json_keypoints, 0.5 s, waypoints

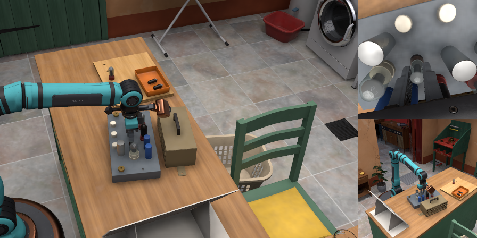R 615 -180 99, 0 0 -100, 44 90 0, 17. Base. Camera -6 -1228 1312, 47 57 -67, 80 -60 5
{"arm": {"points": [614.7, -180.2, 218.7, 606.4, -196.7, 98.7, 622.9, -163.3, 98.7]}, "base": [0.0, 0.0, 0.000]}

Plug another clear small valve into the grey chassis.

{"arm": {"points": [615.6, -181.8, 219.3, 609.0, -194.7, 99.2, 622.1, -168.5, 99.3]}, "base": [0.1, 0.1, 0.000]}
